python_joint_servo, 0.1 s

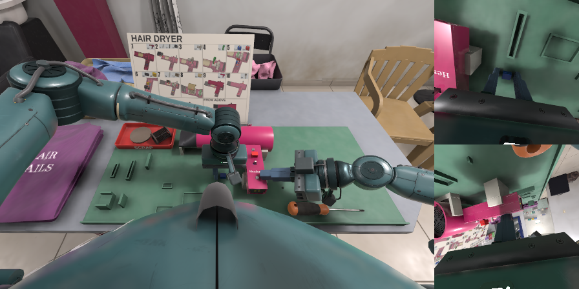R joints 39 76 -74 128 119 -19 -67, 334 -124 93, 24 86 -46, -96 26 0, 0. L joints 84 11 -107 99 81 -73 90, 372 -18 25, 0 0 -100, 0 100 0, 31. Torso joints 407. Base. Head 0 52. Camera 104 0 508, 62 0 -78, 0 -100 0
right.servo_j([0.681, 1.328, -1.292, 2.241, 2.071, -0.339, -1.174])
right.gripper.move(0.000)
left.servo_j([1.471, 0.187, -1.875, 1.728, 1.422, -1.268, 1.577])
left.gripper.move(0.031)
torso.move(0.407)
base.move(0.000, 0.000, 0.000)
head.move(-0.001, 0.900)

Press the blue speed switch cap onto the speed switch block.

right.servo_j([0.685, 1.327, -1.299, 2.238, 2.058, -0.344, -1.161])
left.servo_j([1.471, 0.186, -1.874, 1.724, 1.424, -1.269, 1.573])
left.gripper.move(0.002)
